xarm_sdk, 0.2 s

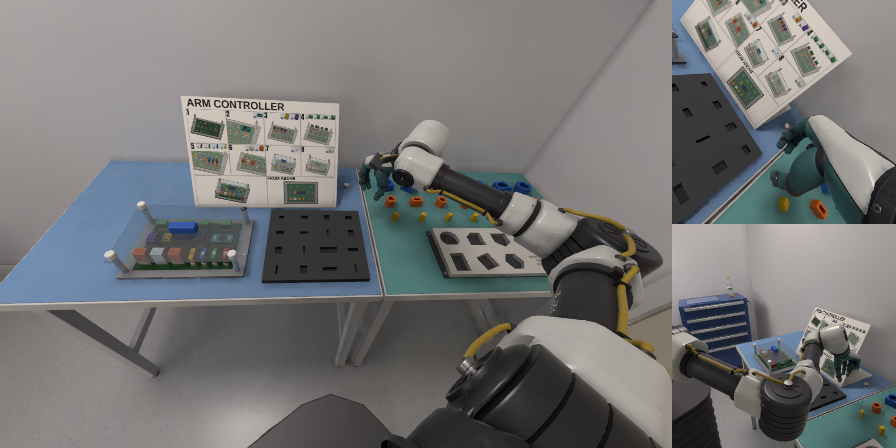R 499 -482 126, 0 0 -100, 99 -11 0, 32, tips 15 23 124, 24 70 125, 6 70 125, -10 40 66, -22 39 59. Base. Head -36 40. Camera 134 -55 574, 52 -45 -73, -58 -81 9
arm.set_servo_cartesian([499.5, -482.5, 126.4, 179.7, 0.1, 83.8])
arm.set_gripper_position(282)
arm.move_thumb(14.5, 23.1, 124.2)
arm.move_index(23.8, 70.1, 125.2)
arm.move_middle(6.0, 69.8, 124.7)
arm.move_ring(-9.9, 40.1, 66.2)
arm.move_little(-21.7, 39.2, 59.1)
base.move(0.0, 0.0, 0.0)
head.move(-35.9, 39.9)

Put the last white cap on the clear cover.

arm.set_servo_cartesian([502.0, -484.3, 125.5, 179.7, 0.1, 83.8])
arm.set_gripper_position(281)
arm.move_thumb(14.7, 23.2, 124.2)
arm.move_middle(6.0, 69.7, 124.8)
arm.move_ring(-9.7, 40.2, 65.4)
arm.move_little(-21.5, 39.2, 59.2)
base.move(-0.1, -0.2, 0.0)
